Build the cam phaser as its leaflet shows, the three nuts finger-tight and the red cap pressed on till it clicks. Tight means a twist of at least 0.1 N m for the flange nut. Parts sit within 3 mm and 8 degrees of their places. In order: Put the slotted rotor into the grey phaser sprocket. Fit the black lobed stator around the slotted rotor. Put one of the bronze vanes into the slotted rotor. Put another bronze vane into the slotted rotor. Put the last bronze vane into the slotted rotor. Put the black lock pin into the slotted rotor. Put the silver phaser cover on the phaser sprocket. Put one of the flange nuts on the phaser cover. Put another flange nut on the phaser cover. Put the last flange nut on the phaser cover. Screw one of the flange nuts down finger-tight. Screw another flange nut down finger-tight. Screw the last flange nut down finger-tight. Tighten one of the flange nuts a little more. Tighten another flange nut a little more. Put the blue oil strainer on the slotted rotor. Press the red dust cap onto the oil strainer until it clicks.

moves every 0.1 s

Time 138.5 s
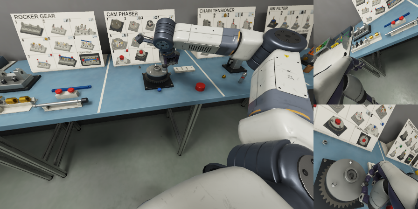C545 R511577384502600503531496595003t518533606i519559608m507544565r490542557l478541552e583534335 L368554253500600500551500414096t515512623i521394624m504394625r487393622l472396602e374549161 E469546

R500504500
R500503500
Rr500501500
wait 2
Rt500501500i500498500
Rt500499500i500499500r500499500
Rt500497501i500502500
Rt500495501i500504500
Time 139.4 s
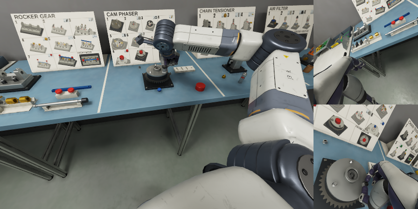C545 R511578384502600503531496595005t518532606i519560607m507544565r490542557l478541552e583535335 L368554253500600500551500414096t515512623i521394624m504394625r487393622l472396602e374549161 E469546

Rt500494500i499507500m500499502r500500502l500500502
Rt500497500i499507500m500499505r500500502
R500500500i499504500m500499507r500499506l500498505
Rm500500506
R500498500m500500505r500499505l500500503
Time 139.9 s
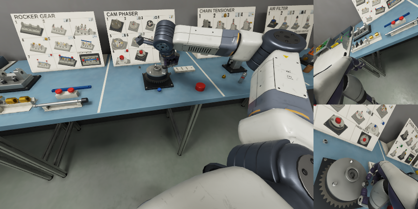C545 R511578384502600503531496595012t518528606i518567608m507543572r490540563l478539557e583535335 L368554253500600500551500414096t515512623i521394624m504394625r487393622l472396602e374549161 E469546

R500494500l501500502
R500489500r500500502
R500486500
R498482502500499500500l500500501
R494478506e492488501
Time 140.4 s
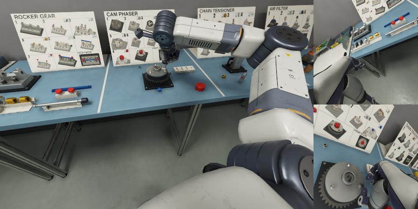C545 R510571384501600503530496595012t518528606i518567608m507543574r490540566l479539559e582533335 L368554253500600500551500414096t515512623i521394624m504394625r487393622l472396602e374549161 E469546

R485479515500497500500e484487504
R473486527499494500500e472490509
R464495536499492500500e464494512
R461499539500491500500e461496512
R461500539500491500500e459499511
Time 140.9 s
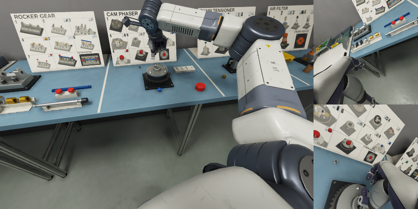C545 R495566400502600502519498598012t518528606i518567608m507543574r490540566l479539559e567528339 L368554253500600500551500414096t515512623i521394624m504394625r487393622l472396602e374549161 E469546

R461500539500491500500e455501510
R461502540500491501500e453503508
R461504539500491501500
R465511535500491500500
R473524527500491500500
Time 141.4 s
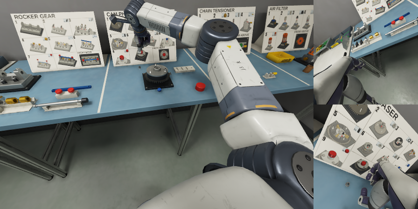C545 R476569419501600500503500600012t518528606i518567608m507543574r490540566l479539559e542531343 L368554253500600500551500414096t515512623i521394624m504394625r487393622l472396602e374549161 E469546

R484533517501491501500
R494535509501492501500
R499530503500493501500
R500524500500494501500
R500515499500496500500
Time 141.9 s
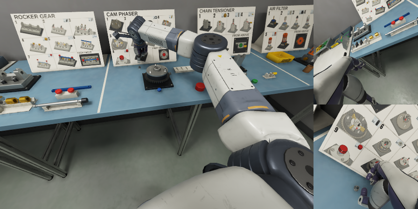C545 R472584422500600500490500599012t518528606i518567608m507543574r490540566l479539559e539540345 L368554253500600500551500414096t515512623i521394624m504394625r487393622l472396602e374549161 E469546

hold
R500501500
hold
hold
R500489500500497500500e501492499
R500479500500493500500
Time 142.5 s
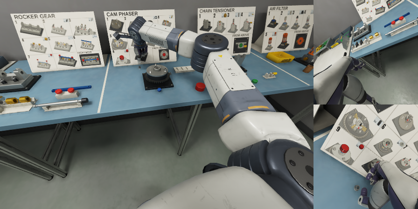C545 R473582422501600500486500599012t518528606i518567608m507543574r490540566l479539559e540540345 L368554253500600500551500414096t515512623i521394624m504394625r487393622l472396602e374549161 E469546

R500486500500481500500
R500504499500472500500
R501515501500473501500
R501515501500480501500
R501510500500489500500
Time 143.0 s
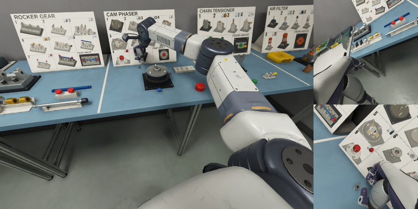C545 R473585422500600500449500586012t518528606i518567608m507543574r490540566l479539559e545543345 L368554253500600500551500414096t515512623i521394624m504394625r487393622l472396602e374549161 E469546

hold
hold
hold
R499509500500496500500
R499518500500491500500
R500523500500490500500
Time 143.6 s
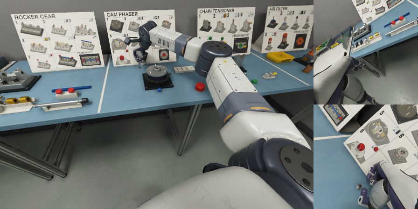C545 R472589422501600500443500582012t518528606i518567608m507543574r490540566l479539559e546546346 L368554253500600500551500414096t515512623i521394624m504394625r487393622l472396602e374549161 E469546

R500521500500491500500
R500517500e501506500
R500511500
R500506500
hold
